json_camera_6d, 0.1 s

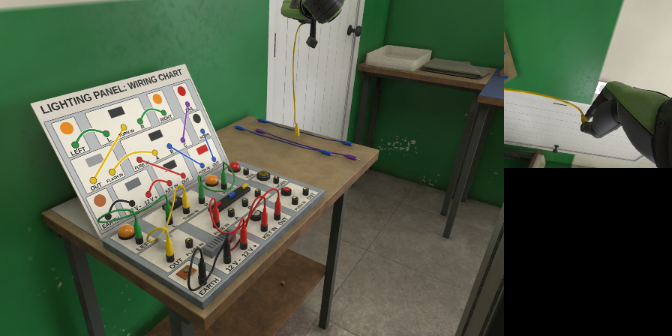R 142 -396 1039, 43 -7 90, -83 -43 36, 0, tips 15 37 125, 15 59 127, 7 45 63, -10 44 55. Camera 1332, 1 -88 -47
{"arm": {"position": [0.142, -0.396, 1.039], "rotation": [-0.361, 0.899, 0.247, -0.827, -0.431, 0.360], "gripper": 0.000, "thumb": [0.015, 0.037, 0.125], "index": [0.015, 0.059, 0.127], "middle": [0.007, 0.045, 0.063], "ring": [-0.010, 0.044, 0.055]}}

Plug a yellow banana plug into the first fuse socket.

{"arm": {"position": [0.134, -0.407, 1.040], "rotation": [-0.379, 0.885, 0.270, -0.826, -0.455, 0.332], "gripper": 0.000, "thumb": [0.017, 0.054, 0.119], "index": [0.018, 0.040, 0.121], "middle": [0.007, 0.045, 0.063], "ring": [-0.010, 0.044, 0.055]}}
